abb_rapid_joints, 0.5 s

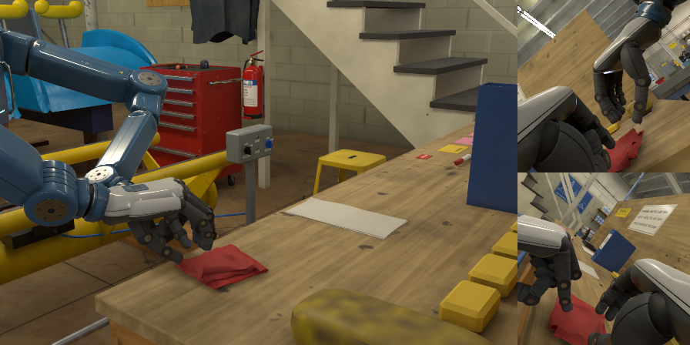R joints -29 108 -11 122 -62 -24 153, 644 -431 930, 46 20 -87, 80 33 50, 31, tips 21 41 177, 30 93 178, 6 93 178, -18 94 173, -39 97 155. L joints 74 3 -114 100 -29 -64 112, 635 -347 902, 57 -52 -64, -48 43 -77, 0, tips 30 -62 114, 30 -79 180, 9 -62 106, -14 -57 94, -31 -55 85. Torso joints 379. Camera 681 -1382 1345, 10 96 -28, 99 -11 -1
T_ROB_R: MoveAbsJ [-29.0,108.5,-11.3,121.6,-61.9,-24.1,153.1], vmax, fine, tool0;
T_ROB_R: g_MoveTo 31.2;
T_ROB_R: Set_thumb [21.3,40.5,176.9];
T_ROB_R: Set_index [29.6,92.6,177.9];
T_ROB_R: Set_middle [5.8,93.4,178.2];
T_ROB_R: Set_ring [-17.8,93.5,172.5];
T_ROB_R: Set_little [-39.0,96.5,155.0];
T_ROB_L: MoveAbsJ [73.8,2.9,-114.3,100.0,-29.4,-63.5,112.1], vmax, fine, tool0;
T_ROB_L: g_MoveTo 0.0;
T_ROB_L: Set_thumb [29.9,-62.3,114.1];
T_ROB_L: Set_index [29.8,-79.1,180.4];
T_ROB_L: Set_middle [8.8,-61.8,105.8];
T_ROB_L: Set_ring [-14.1,-56.9,93.6];
T_ROB_L: Set_little [-31.4,-55.0,85.2];
Set_torso [379.1];

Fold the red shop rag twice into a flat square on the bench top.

T_ROB_R: MoveAbsJ [-38.8,101.7,6.2,114.3,-59.1,-13.5,148.0], vmax, fine, tool0;
T_ROB_R: g_MoveTo 32.2;
T_ROB_R: Set_thumb [21.4,40.3,177.0];
T_ROB_R: Set_index [29.6,92.7,177.9];
T_ROB_R: Set_middle [5.8,93.5,178.2];
T_ROB_R: Set_ring [-17.8,93.4,172.5];
T_ROB_R: Set_little [-39.0,96.2,155.0];
T_ROB_L: MoveAbsJ [73.5,2.6,-114.3,96.5,-30.3,-60.8,113.8], vmax, fine, tool0;
T_ROB_L: Set_thumb [29.8,-62.4,114.2];
T_ROB_L: Set_index [30.9,-85.3,181.5];
T_ROB_L: Set_middle [8.7,-61.6,105.8];
T_ROB_L: Set_ring [-14.1,-57.1,94.1];
T_ROB_L: Set_little [-31.4,-54.8,85.0];
